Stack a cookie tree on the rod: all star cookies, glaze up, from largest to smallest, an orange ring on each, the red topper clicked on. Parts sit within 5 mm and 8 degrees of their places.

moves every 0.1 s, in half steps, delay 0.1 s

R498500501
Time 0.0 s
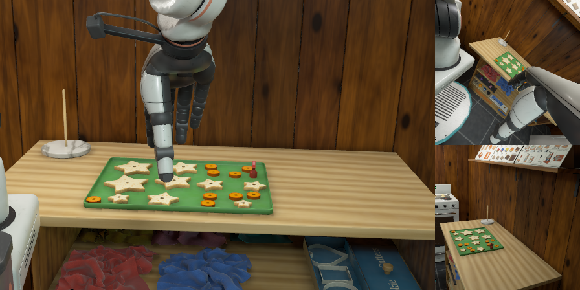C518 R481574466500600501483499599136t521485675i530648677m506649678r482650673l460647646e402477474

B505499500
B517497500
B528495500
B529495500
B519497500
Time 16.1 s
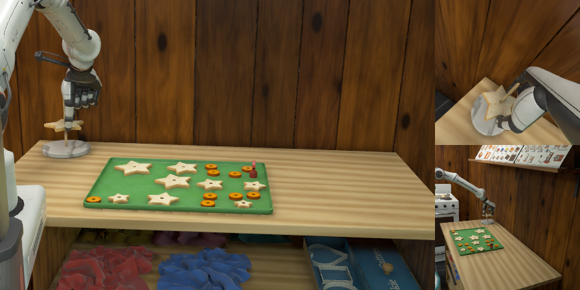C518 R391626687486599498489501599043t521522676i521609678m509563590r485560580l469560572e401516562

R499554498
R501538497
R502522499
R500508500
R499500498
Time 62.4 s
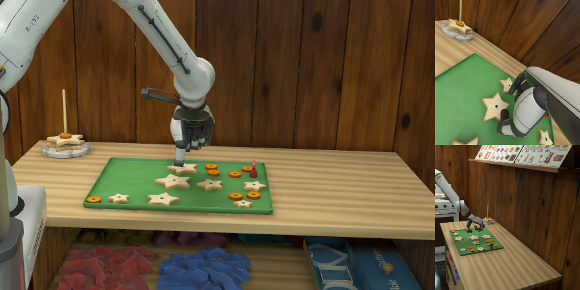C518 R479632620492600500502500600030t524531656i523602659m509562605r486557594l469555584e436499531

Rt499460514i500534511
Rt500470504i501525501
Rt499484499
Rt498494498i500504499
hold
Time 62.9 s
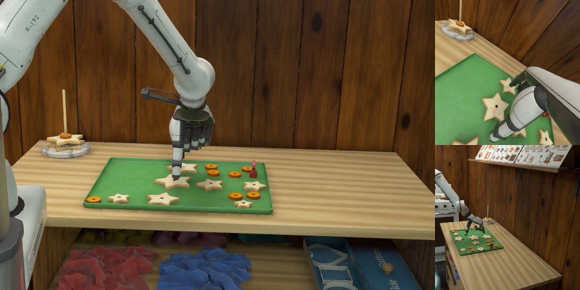C518 R479632620492600500502500600097t523487676i521648676m509562605r486557594l469555584e436499531

hold
R499500498t500507502i500497501
R499504498t500512502i500491502
R497506499t500514501i500489501
R497506499i500490500
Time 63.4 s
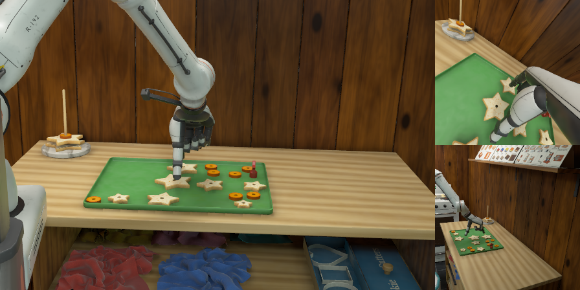C518 R479633620492600500501500600092t521490676i521644677m509562605r486557594l469555584e436499531

R498506497i500489500
R498506497i500487500
R499506498t500487498i500486500
R497506499i500488500
R497504499t501496500i500499500
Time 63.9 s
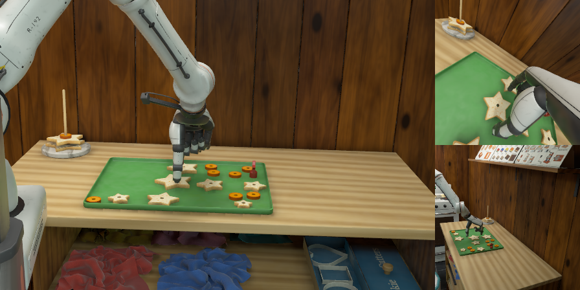C518 R479635620492600500502501600075t521497677i522623678m509562605r486557594l469555584e437500532

R499504498t500512501i500499501m500500499r500500499l501500499
R499506498t500502500i500497500m500500501r500501500l501500500
R499508498502502499500t500503499
R499516498t500505499i500496500m500500501l500500501
R498524497500500500500t500510500i500496500
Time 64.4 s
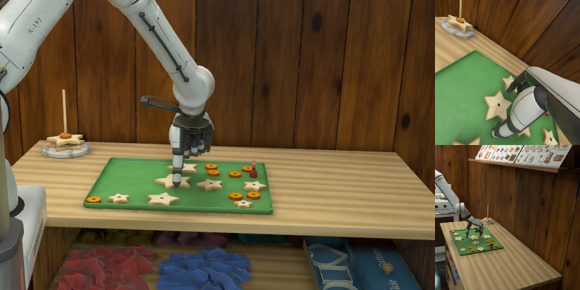C518 R479637620492600500502500600073t521495677i522616678m509562606r486557594l470555584e437501533

R496524498t500512500
R497516499t500512500
R499510498t500511500
Rt500511500
Rt500503500i500496500m500500499r500500499l500500499
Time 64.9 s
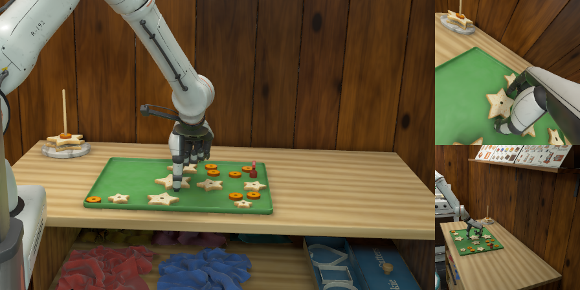C518 R479642620492600500502500600054t522512677i522612678m509562606r486558594l470555585e439503534

Rt500506500i500491500m500500496r500500496l501501497
Rt500509500i500486499m500499495l501501496
Rt500510499i501487498m500500495r500500496l501501496
Rt500511499i501489498m500500495r500500496l501501496
Rt500511499i500492499m500500496r499500496
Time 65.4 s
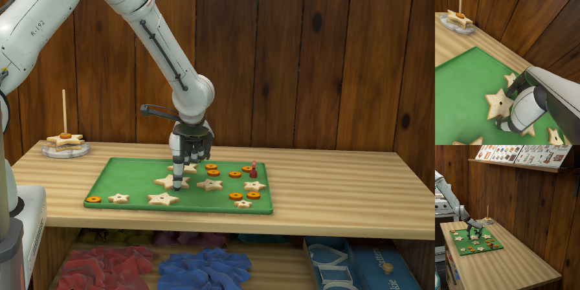C518 R479642620492600500502500600041t521519677i522600677m509562601r486557590l470556581e439503534

Rm500500496r499501496l500501497
Rt501511499i501493499m500500496r500501496l500501497
Rt501512499i501492499m500500496r500501496l500501497
Rm500500496r500501496l500501497
Rm500501496l500501497
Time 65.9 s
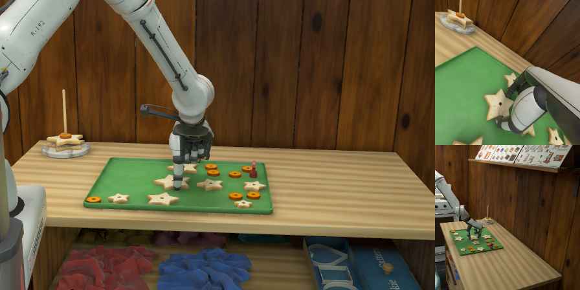C518 R479642620492600500502501600038t521521676i522598677m509562594r486558583l470558575e439503534

Rr499502497
R497502499m500502498
R497498499
R497490499
R497478499
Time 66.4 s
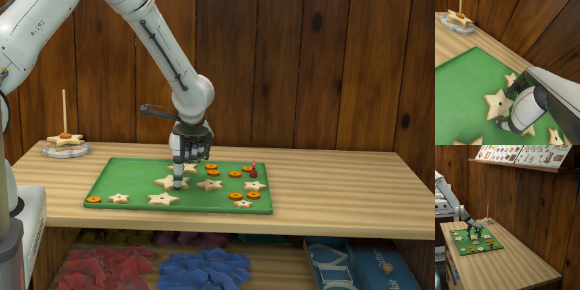C518 R479642620492600500502500600039t521521676i522598677m509564589r485560580l469559572e439503534

R497466499
R490464506
R476470515
R457482529500498500500
R440490544501496502500
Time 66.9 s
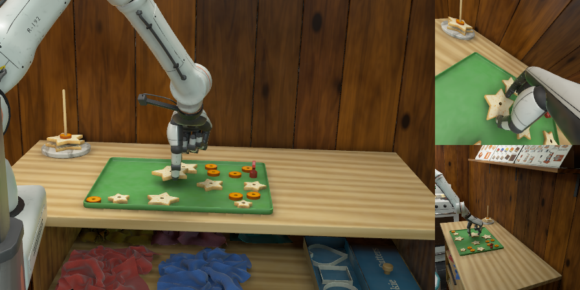C518 R476635622492600500502500600038t521522676i522598678m509564589r485560580l469559572e436500533

R425496557
R416498562501496502500
R413494564501496502500
R414494563501496502500
R413492564
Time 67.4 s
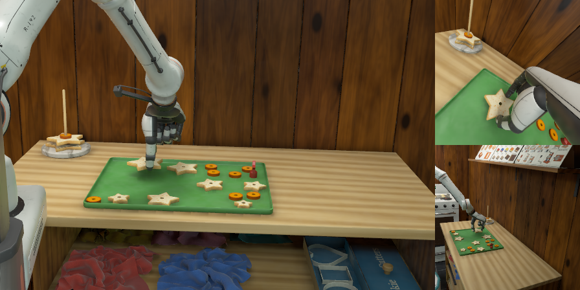C518 R457634637490600499499500600038t521522676i522598678m509564589r485560580l469559572e428500539

R413490564501496502500
R418476561
R421462559501496502500
R429438552
R437420547502496503500
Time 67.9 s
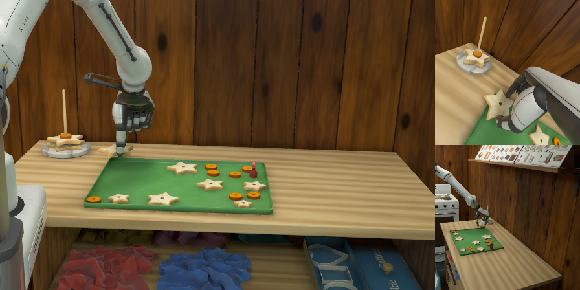C518 R434630654489599498495501600038t521522676i522598678m509564589r485560580l469559572e418502546

R446410538502496503500
R451408535501496502500
R450412536501496502500
R446412541501496502500
R440420544499496503500
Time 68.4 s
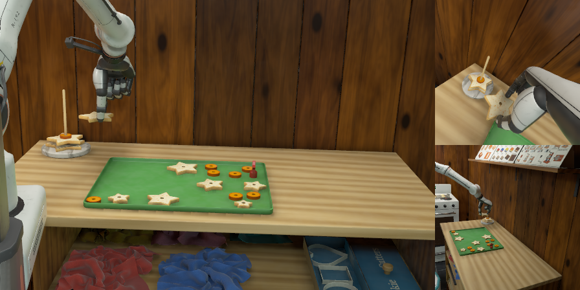C518 R418607666488599499492500600038t521522676i522598678m509564589r485560580l469559572e410498544

R434432549
R427452553501498502500
R422464556
R430482551501498502500
R444494542
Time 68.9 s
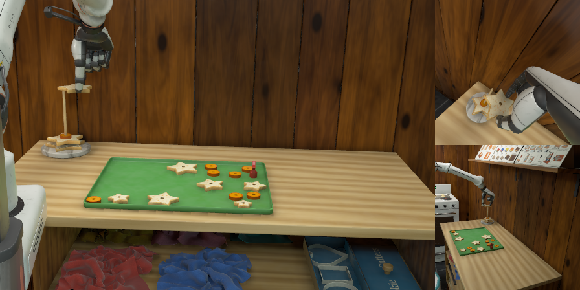C518 R400591680487599498489501599038t521522676i522598678m509564589r485560580l469559572e404501549

R463502528
R476500515
R490500506
hold
hold
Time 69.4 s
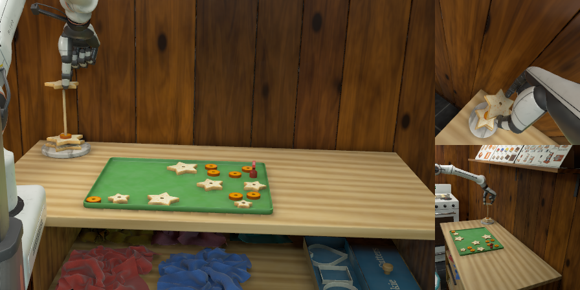C518 R390591687486599498489501599038t521522676i522598678m509564589r485560580l469559572e401506555

hold
hold
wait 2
R502496496
hold
hold
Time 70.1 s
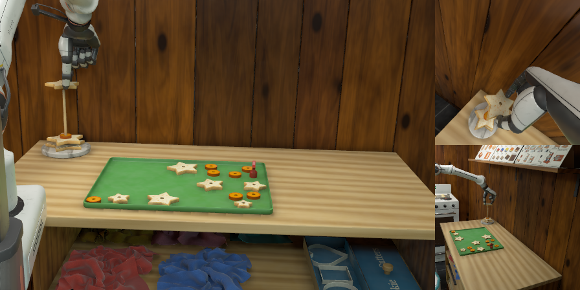C518 R390591687486599498489500599038t521522676i522598678m509564589r485560580l469559572e401506554

hold
R500500500
R501502502
R501508502
R500512500
R499518498
R501524497
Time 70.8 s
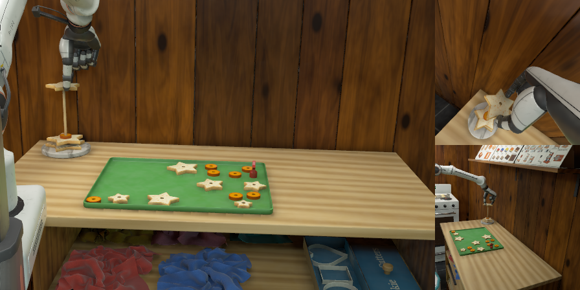C518 R391593688486599498489500599038t521522676i522598678m509564589r485560580l469559572e401507555

R501540497
R501554497
R499566498
R501574497
R501576497
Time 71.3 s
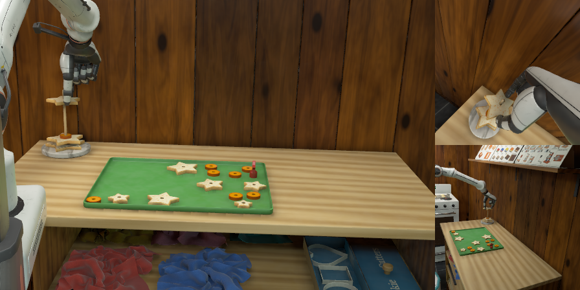C518 R391606688486599498489500599038t521522676i522598678m509564589r485560580l469559572e401510558

R501576497
R499570498
R499558498
R501540497t500510499i501490498r500501499
R502524499
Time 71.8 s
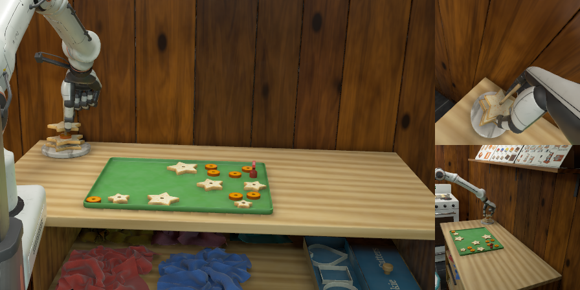C518 R390626688486599498489501599038t521522676i522598678m509564589r485560580l469559572e401517563

hold
hold
R499496498
R499498498502500499500
hold
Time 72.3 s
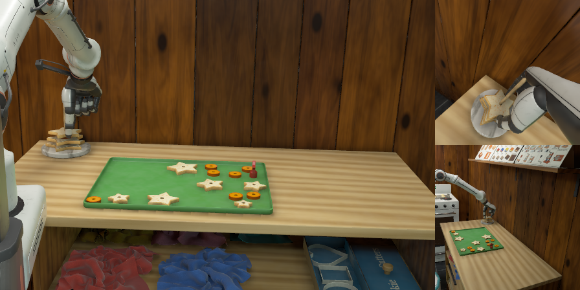C518 R391629688486599498489500599038t521522676i522598678m509564589r486561579l469559572e401519564

hold
R501498497
Rt500505501i500499501m500500501
Rt500491502i499515503m500499505r500500502l500500501
Rt501480502i499538501m500497510r500498506l501498503
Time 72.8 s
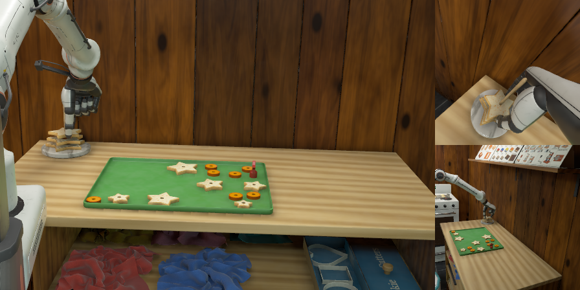C518 R391629688486599499489500599039t521522677i521600679m509564590r486561579l469559572e401519564

Rt500472500i500544498m500498512r500497510l501498504
Rt500472497i501528497m500499511r500498506l500499506
Rt500482497i501513497r500500503l500499505
Rr500500503l500499503
Rl501500502
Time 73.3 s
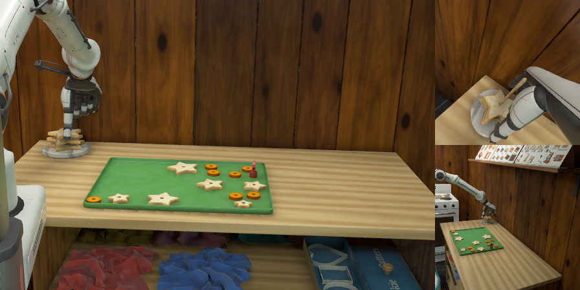C518 R391629688486599499489500599097t521486676i521646677m509561605r486558588l469557580e401519564

R501496497t500503501i500497501r500499505l501499505
R506486499t500510501i500491501
R513474499t500511501i500488501
R529470501t500512500i500488500
R547472499498502501500t500511500i500489500
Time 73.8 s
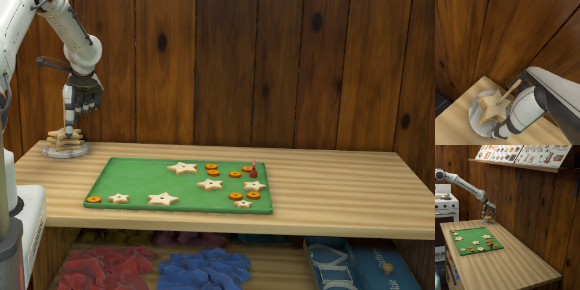C518 R393626688487599499489499599081t522496677i521635678m509561605r486557594l470556585e402518563

R566482489498506501500t500512500i500489500
R582492477499510503500t500512500i500489500
R593502463499514503500t500511500i500489500
R602506455499518503500t500510500i500489496
R602510452498520504500t500509497i500489489
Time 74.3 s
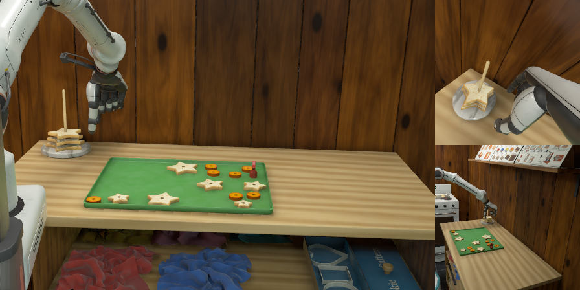C518 R413624683484599500498500600054t522514677i521616678m509561605r486557594l470556585e409514560

R603512450498520504500t500509492i501488480
R601512451499520503500t501510485i502491483
R602514448499522503500t500507486i501497491
R602514448498520504500i500499498
R602514448498520504500t501505492i500500501
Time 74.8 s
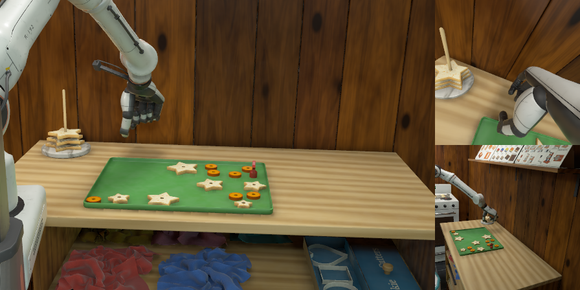C518 R441627670480598503518501598031t522529661i523601657m509561605r486557594l470556585e420509553

R604516447498520504500t501507493i500498500m500500498r500500498l501500498
R599516447499520503500t501501498i500499500m500501500r500501500l501500500
R599516447499520503500t499498503r500501500
R599516447499522503500t500501501i500497498m500500499r500500499l500500499
R600518449499522503500t500501498i500500499m500500501r500499500l500500501
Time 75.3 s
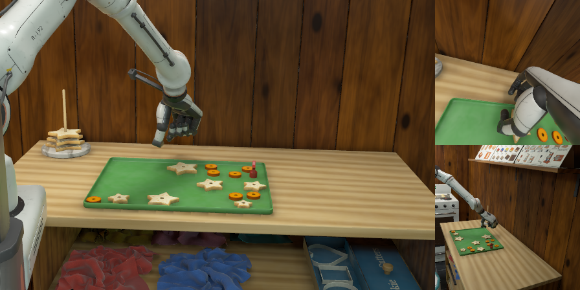C518 R469632657477597506536503593028t522532657i523600657m509562605r486558594l470556585e431509548

R597520451499520503500
R589518454500516500500t501499499m500500501r500500501l500500501
R579518457500514500500
R569520464500512500500
R563522468500510500500
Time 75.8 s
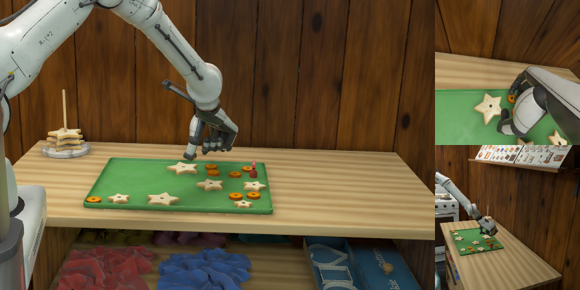C518 R493638645475596510551504586027t524533655i523600656m509562606r486557594l470556585e441513543

R544520477500506500500
R526516486500504500500
R510510494
hold
R499498498501500497500
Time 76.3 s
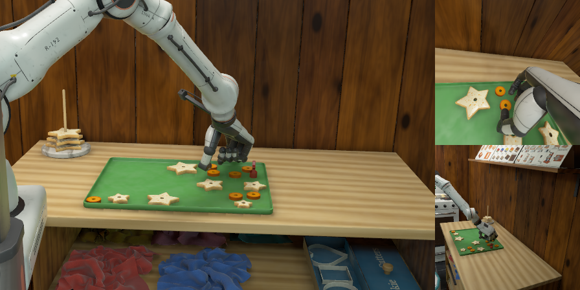C518 R502642641475596511554504584027t524533655i523600656m509562606r486557594l470556585e447517543

hold
hold
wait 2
R496496498
hold
R497496499
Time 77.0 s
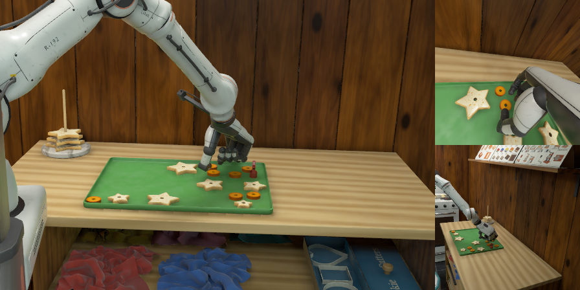C518 R502642641476596511554504584027t524533655i523600656m509562606r486557594l470556585e447517542

hold
hold
hold
R498510497
R499522494
R499526494
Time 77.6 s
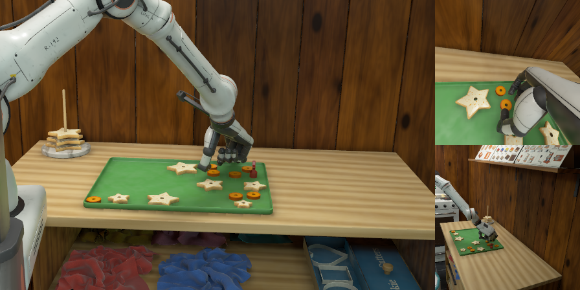C518 R502644641476596511554504584027t524533655i523600656m509562606r486557594l470556585e447517543

R499520498
R499510498
hold
Ri500501501
hold
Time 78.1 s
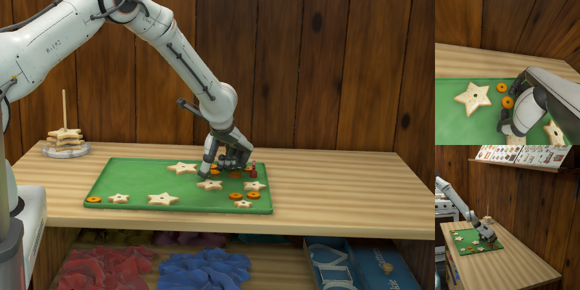C518 R502648640476596511554504584027t524533655i524600656m509562606r486557594l470556585e448520544

Rt500505500i500498501
Rt501510500i501493501
Rt501513500i501489501
Ri501488500
R497500499t499495500i500500499
Rt499497498i500498498m500500498r500500499l501500498
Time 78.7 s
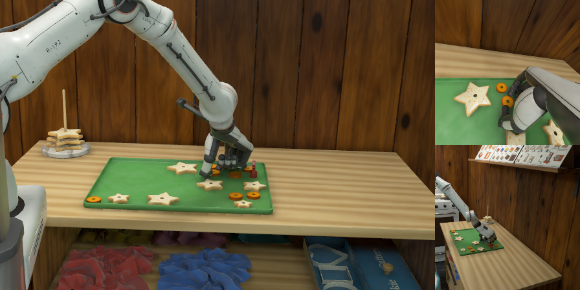C518 R502647640476596512554503584014t524542656i524592658m509562605r486557594l470556585e448520544

Rt500499498m500500496r500500496l501500496
Rt501504498i501496499m500499495r500500496
Rm500500495r500500496l500500496
Ri500497500m500500496r500501497l500501497
Rm500501497r500501497
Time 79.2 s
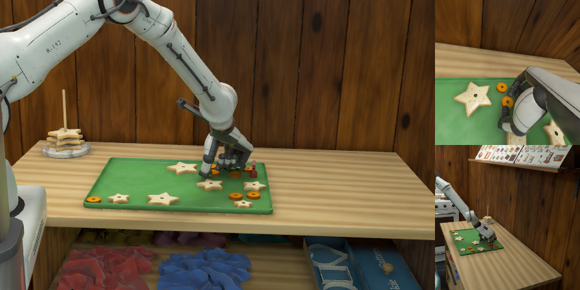C518 R502648640476596511554504584015t524540654i525591656m509562600r486557590l470556581e448520544

R499494498r499501498l500501498
R499488498t500504500i500497499m500500499r499501498
R498476497i501496499m500500499
R496464498t500505499i501495499m500500498r500501498l501500499
R489458502500498500500m500501496r500501497l501501498
